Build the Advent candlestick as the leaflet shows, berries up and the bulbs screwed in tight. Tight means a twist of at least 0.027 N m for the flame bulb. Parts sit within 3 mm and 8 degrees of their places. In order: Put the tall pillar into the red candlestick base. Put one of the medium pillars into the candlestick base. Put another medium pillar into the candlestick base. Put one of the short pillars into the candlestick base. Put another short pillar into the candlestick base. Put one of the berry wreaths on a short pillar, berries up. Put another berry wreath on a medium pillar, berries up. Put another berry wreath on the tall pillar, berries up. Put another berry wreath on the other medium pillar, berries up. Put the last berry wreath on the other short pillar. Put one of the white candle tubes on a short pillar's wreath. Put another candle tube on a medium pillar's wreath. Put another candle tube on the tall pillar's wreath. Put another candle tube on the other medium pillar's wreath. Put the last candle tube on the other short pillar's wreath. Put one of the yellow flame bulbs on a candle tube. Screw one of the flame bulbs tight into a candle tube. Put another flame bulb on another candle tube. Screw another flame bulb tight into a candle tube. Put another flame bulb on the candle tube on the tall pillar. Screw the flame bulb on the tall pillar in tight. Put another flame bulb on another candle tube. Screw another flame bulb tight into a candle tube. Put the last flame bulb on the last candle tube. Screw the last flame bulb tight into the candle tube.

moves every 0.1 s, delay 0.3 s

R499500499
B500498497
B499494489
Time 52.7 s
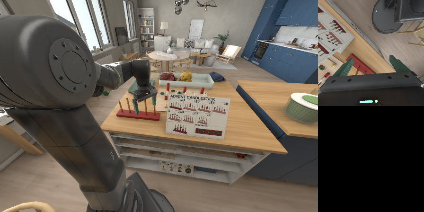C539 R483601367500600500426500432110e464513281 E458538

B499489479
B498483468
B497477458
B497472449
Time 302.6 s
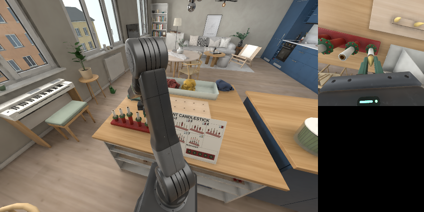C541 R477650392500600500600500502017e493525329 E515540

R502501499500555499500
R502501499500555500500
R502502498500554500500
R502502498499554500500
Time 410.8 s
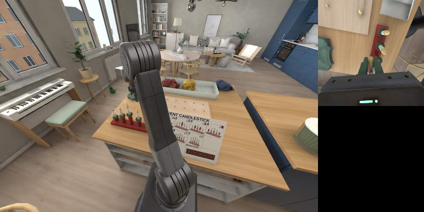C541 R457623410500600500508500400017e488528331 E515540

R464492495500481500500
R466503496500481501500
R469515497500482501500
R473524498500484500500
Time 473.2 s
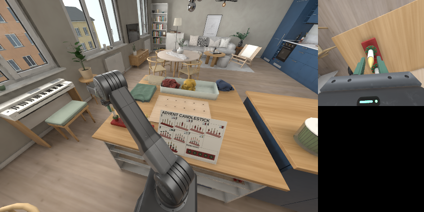C541 R405651410500600500551500586034e455555342 E515540

R502471499
R503460498500499500540
R506458495500494498540
R509463491499488497540
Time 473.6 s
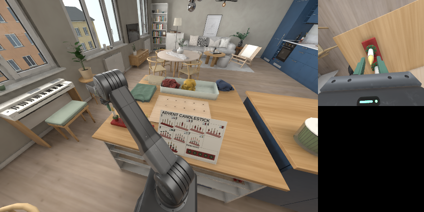C541 R405647410500600500551500586034e455554341 E515540

R512473488498484496540
R514481488498482495540
R515485488498481495536
R515487488498482495500
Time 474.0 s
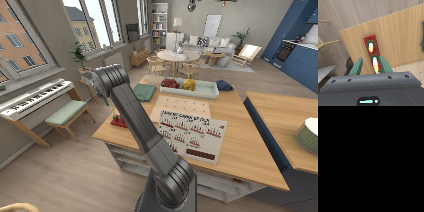C541 R408631408503600499540500592061e459548337 E515540

R515487489499482495500
R514487490500482494500
R515487490500482494500
R515488490500482495500
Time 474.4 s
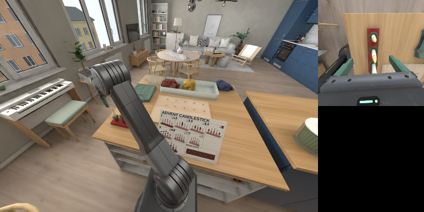C541 R414625404511599498514500599108e462543334 E515540

R515489491500482495500
R514491491501482495500
R513494491501482495500
R512497491502482495500
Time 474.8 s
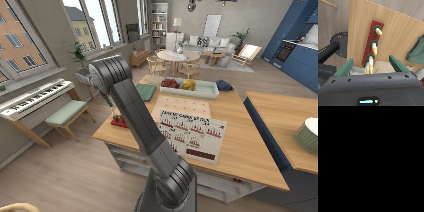C541 R420620400518598503486500599108e465538329 E515540

R512499492502482495500
R511499492502482495500
R511499492503482495500
R511499492503482496500
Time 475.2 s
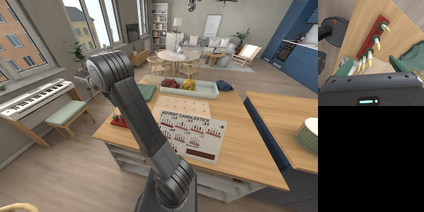C541 R426618396524596512457500590108e469532323 E515540

R512499493503482496500
R512499493503482496500
R511499493504482496500
R511498493504482497500
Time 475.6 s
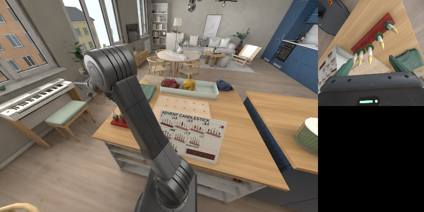C541 R430618394526594521436500577108e471529318 E515540

R511498493504482497500
R510498493504482497500
R509499493504482498500
R509499493504484498500
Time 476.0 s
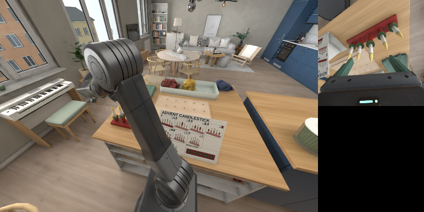C541 R434617391523591534418500557108e477524313 E515540

R509499494504487499500
R506499496503489499500
R504499497502492500500
R503500498502495500500
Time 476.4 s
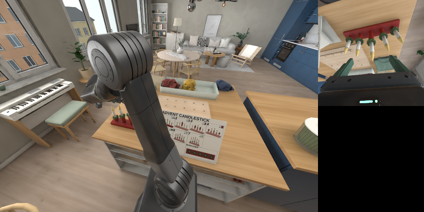C541 R438617388516588545405500533108e485520306 E515540

hold
R501499500500499500500
R501499500
hold
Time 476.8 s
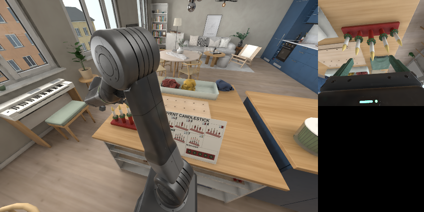C541 R439617387512587549403500524108e487519304 E515540

hold
hold
hold
R501501500
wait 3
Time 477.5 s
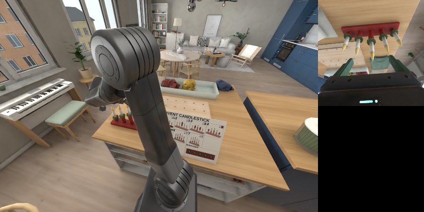C541 R439617387512587548403500524108e487518304 E515540

hold
hold
hold
hold
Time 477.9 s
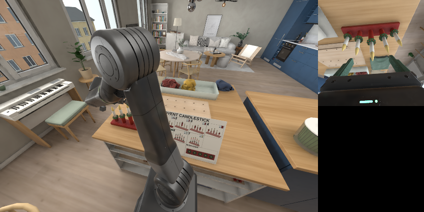C541 R439617388512587548403500524108e487519304 E515540

hold
hold
hold
hold
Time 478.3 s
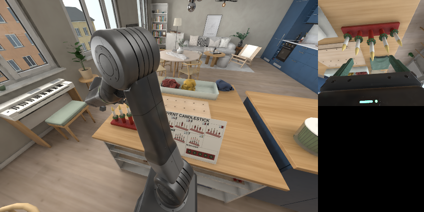C541 R439617388512587548403500524108e487519304 E515540

hold
hold
hold
hold
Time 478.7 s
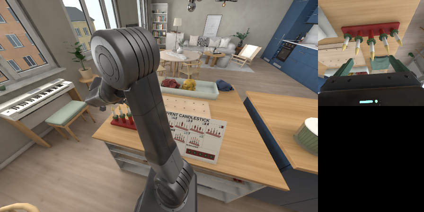C541 R439617388512587548403500524108e487519304 E515540

done
